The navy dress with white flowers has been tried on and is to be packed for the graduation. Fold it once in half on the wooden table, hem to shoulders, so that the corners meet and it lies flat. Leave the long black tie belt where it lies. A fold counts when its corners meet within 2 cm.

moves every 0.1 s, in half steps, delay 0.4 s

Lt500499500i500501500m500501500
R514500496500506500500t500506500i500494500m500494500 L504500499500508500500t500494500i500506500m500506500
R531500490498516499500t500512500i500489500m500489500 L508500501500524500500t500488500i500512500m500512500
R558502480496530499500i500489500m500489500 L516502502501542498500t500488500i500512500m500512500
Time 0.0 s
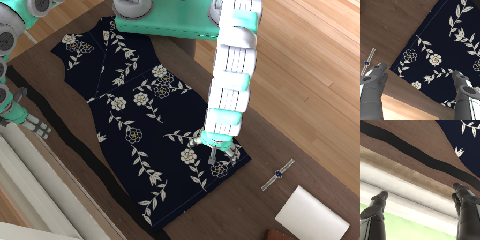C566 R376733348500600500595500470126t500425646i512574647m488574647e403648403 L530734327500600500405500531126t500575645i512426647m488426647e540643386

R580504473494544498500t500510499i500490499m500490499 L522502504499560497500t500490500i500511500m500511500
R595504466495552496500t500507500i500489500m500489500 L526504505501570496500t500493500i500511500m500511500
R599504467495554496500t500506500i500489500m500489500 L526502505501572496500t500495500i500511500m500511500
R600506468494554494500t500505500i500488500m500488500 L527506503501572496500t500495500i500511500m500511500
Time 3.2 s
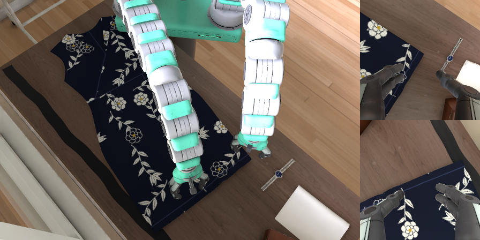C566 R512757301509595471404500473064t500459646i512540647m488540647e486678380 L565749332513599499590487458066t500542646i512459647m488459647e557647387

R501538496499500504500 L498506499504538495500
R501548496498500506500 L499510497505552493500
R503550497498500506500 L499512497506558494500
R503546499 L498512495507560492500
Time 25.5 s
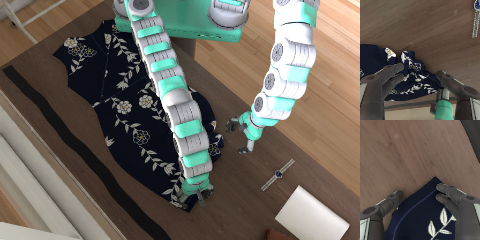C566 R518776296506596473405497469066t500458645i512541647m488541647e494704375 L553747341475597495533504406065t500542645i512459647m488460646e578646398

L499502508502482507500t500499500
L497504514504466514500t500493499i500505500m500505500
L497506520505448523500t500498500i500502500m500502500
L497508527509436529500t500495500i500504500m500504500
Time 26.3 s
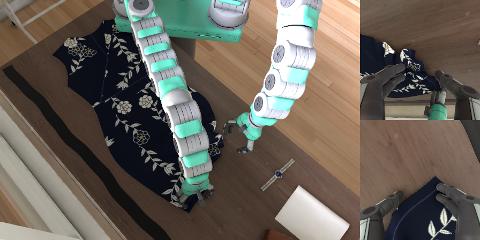C566 R518776296506596473405497469066t500458645i512541647m488541646e494704375 L552750343470595491551508414058t500538645i512463646m488462646e583648401

L496512530523438542500
L496514530527438543500
L494516528529440544500
Rm500501501 L493518527531444545500
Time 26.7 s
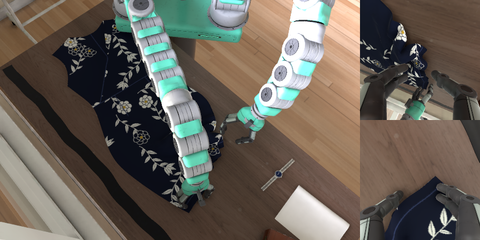C566 R518776296506596473405497469066t500458645i512541647m488541646e494704375 L551752349455587481580531449049t500533645i512467646m488467646e596651409

L493528525531446545500
L489540524528450542500
L490552516517466525500e531568513
L492558506507484511500e511552493
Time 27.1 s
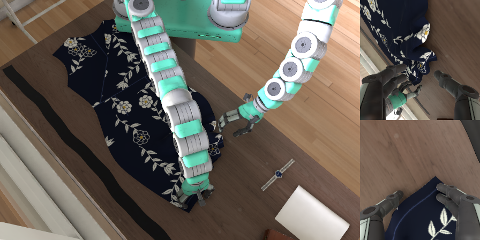C566 R518776296506596473405497469066t500458645i512541647m488541646e494704375 L549755355441576473580560494055t500537645i512464646m488465646e609660417

L495552502502494501500
L501538498
L501518498
hold
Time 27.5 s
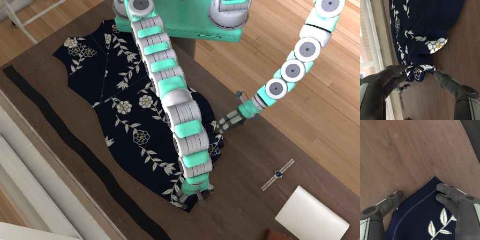C566 R518776296506596473405497469066t500458645i512541647m488541647e494704375 L547762359433564464557577530055t500537645i512464646m488465646e619674423

hold
hold
hold
L492500497
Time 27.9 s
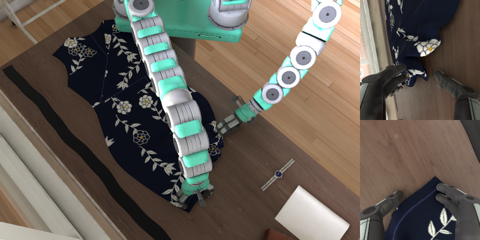C566 R518776296506596473405497469066t500458645i512541647m488541647e494704375 L546770359433564462556577532055t500537645i512464646m488465646e619681421

L485500495500498500500
L478500490500496500500
L477500486500496500500
L476500483500496500500
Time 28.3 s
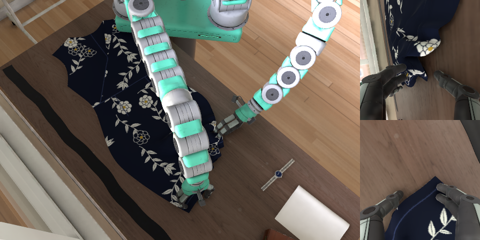C566 R518776296506596473405497469066t500458645i512541647m488541647e494704375 L546770359434564462556576532055t500537645i512464646m488465646e619680421

Rm500502501 L476500483
L479500482500500500500
L481498481500504500500e477492475
L483494481500512500500e474482465
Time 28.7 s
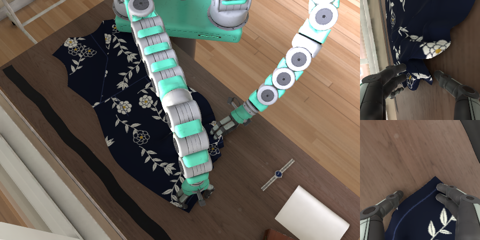C566 R518776296506596473405497469066t500458645i512541647m488541647e494704375 L542770357434564461555576533055t500537645i512464646m488465646e616681420

L484488484500518500500e473478463
L489486490498522499500e478480467
L496488492497520501500
L497494497499512502500
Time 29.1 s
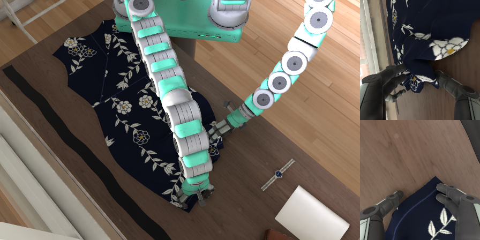C566 R518776296506596473405497469066t500458645i512541647m488541647e495704375 L538770353434565462556576532055t500537645i512464646m488465646e612680415

L499498497
hold
L500500500
Rm500502500
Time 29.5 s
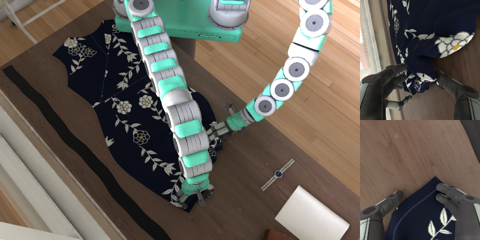C566 R518776296506596473405497469066t500458645i512541647m488541647e495704375 L536767351429564472560577524056t500537645i512464646m488465646e607676409

L501500498501510498500
L499500496501524496500
L499500491501536496500
L498500493501544496500
L501500492499548496500
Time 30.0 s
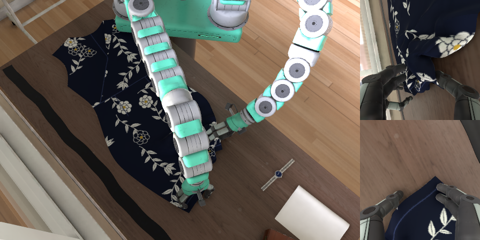C566 R518776296506596473405497469066t500458645i512541647m488541647e494704375 L536767351428564472560577523056t500537645i512464646m488465646e607676408

Rm500502501 L501498492499548496500
L501500492501548498500
L500500494502548501500
L500500494501546503500
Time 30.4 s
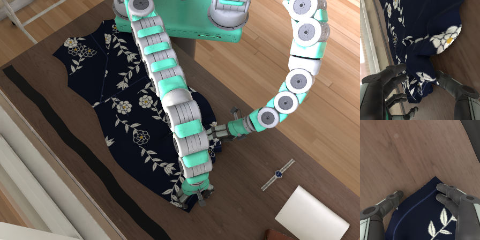C566 R518776296506596473405497469066t500458645i512541647m488541646e494704375 L536767350426566492566575507056t500537645i512464646m488465646e601675399

L499500496501542504500
L499500496502538505500
L501500496502532505500e468528453
L501502498501520503500e483518469
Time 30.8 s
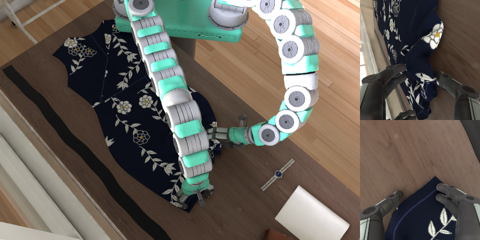C566 R518776296506596473405497469066t500458645i512541647m488541646e494704375 L536767349428567518565574485056t500537645i512464646m488465646e590677386

L500502500501508503500e495508485
L498500499
hold
Lt500498500i500501500m500501500
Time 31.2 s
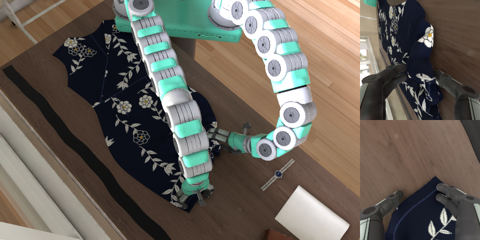C566 R519776296506596473405497469066t500458645i512541647m488541647e494704375 L537766349432565535557576470056t500537645i512464646m488465646e581683375

Lt500495500i500505500m500505500
L500500500
Lt500495500
Lt500495500i500504500m500505500
Lt500495500i500504500
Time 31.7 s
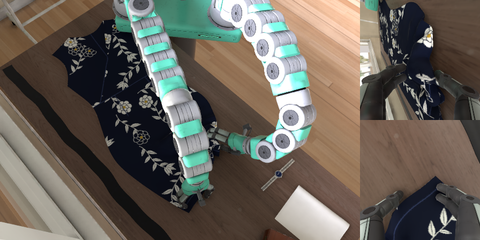C566 R518776296506596473405497470066t500458645i512541647m488541647e494704375 L536766349432564537556577470055t500537645i512464646m488465646e580684373

Rm500503501 Lt500495500i500504500m500504500
Lt500495500i500504500m500504500
Lt500495500i500504500m500504500
Lt500495500i500504500m500504500
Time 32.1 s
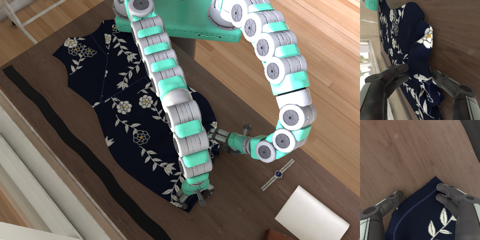C566 R518776296506596473405497470066t500458645i512541647m488541647e494704375 L536766349432564537556577470044t500531645i512470646m488470646e580684373

Lt500495500i500504500m500504500
Lt500495500i500504500m500504500
Lt500495500i500504500m500504500
Lt500495500i500504500m500504500
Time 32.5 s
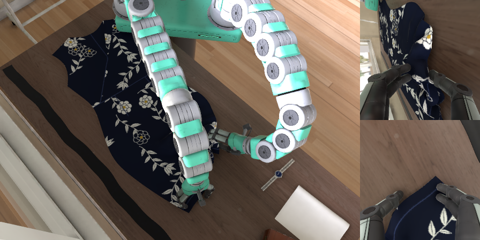C566 R519776296506596473405497470066t500458645i512541647m488541647e495704375 L536766349432564537556577470033t500525645i512474646m488475646e580684373

Lt500495500i500504500m500504500
Lt500495500i500504500m500504500
Lt500495500i500504500m500504500
Rm500502500 Lt500495500i500504500m500504500
